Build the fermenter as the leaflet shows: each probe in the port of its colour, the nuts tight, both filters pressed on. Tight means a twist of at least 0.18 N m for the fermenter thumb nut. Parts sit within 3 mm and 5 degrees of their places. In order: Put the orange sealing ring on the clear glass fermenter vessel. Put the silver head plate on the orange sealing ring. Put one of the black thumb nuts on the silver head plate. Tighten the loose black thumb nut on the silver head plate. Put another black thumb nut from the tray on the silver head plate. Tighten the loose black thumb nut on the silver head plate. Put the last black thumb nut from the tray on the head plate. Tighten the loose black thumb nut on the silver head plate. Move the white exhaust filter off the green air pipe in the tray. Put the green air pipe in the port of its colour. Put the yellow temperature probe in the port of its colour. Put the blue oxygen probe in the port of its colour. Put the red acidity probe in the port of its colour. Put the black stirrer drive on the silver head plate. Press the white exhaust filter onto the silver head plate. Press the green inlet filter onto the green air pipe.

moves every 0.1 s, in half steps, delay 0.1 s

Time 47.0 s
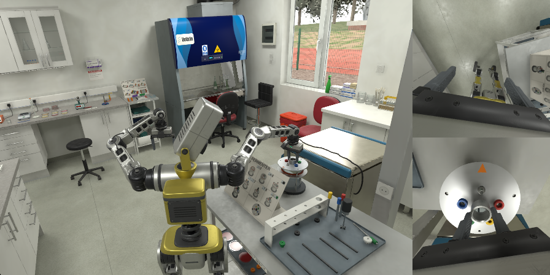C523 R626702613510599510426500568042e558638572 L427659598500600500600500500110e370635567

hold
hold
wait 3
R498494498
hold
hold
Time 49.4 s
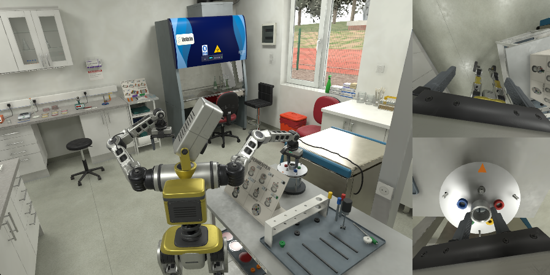C523 R626710612509599509430500571056e559641573 L427659598500600500600500500110e370635567

R500502500
hold
hold
hold
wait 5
R496470497
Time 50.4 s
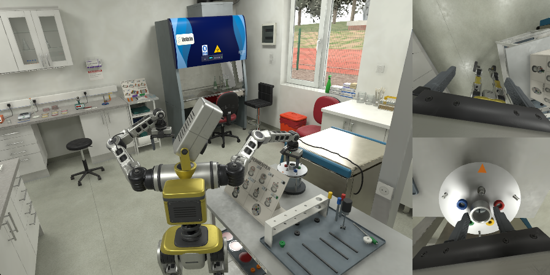C523 R626710612509599509430500571053e559641573 L427659598500600500600500500110e370635567

R495438493502498500503
R502414480505492495500
R511414461509484487494e474420485
R519438432512472482500
R520472404512462480500
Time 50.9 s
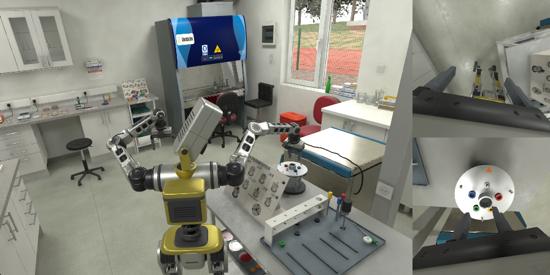C523 R627692604515597517422501562049e553624570 L427660598500600500600500500110e370635567

R517504389514460480500
R514526387515460485497
R509536388514462489500
R505536389516466493500
R505532389519468496500
